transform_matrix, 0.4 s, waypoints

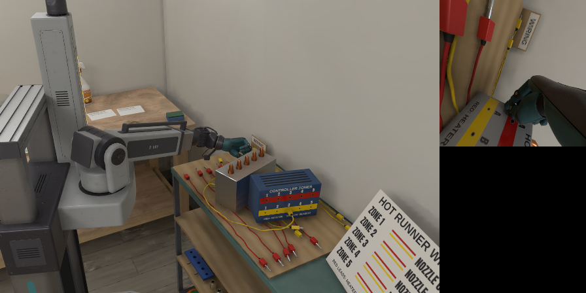R 611 285 952, 58 -74 -35, 79 62 0, 0, tips 16 55 117, 25 49 119, 5 41 117, -8 30 69, -17 31 62. Base. Camera 248 -1257 1884, 13 87 -48, 99 -14 1
matrix: -0.216 0.785 0.580 0.611 0.274 0.619 -0.736 0.285 -0.937 0.000 -0.349 0.952; gripper: 0.000; thumb: 0.016 0.055 0.117; index: 0.025 0.049 0.119; middle: 0.005 0.041 0.117; ring: -0.008 0.030 0.069; little: -0.017 0.031 0.062
base: 0.000 0.000 0.000

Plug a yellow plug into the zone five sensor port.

matrix: -0.211 0.785 0.583 0.619 0.265 0.620 -0.739 0.274 -0.941 -0.002 -0.339 0.958; thumb: 0.017 0.064 0.112; index: 0.021 0.043 0.117; middle: 0.005 0.042 0.118; ring: -0.009 0.030 0.069; little: -0.017 0.031 0.063
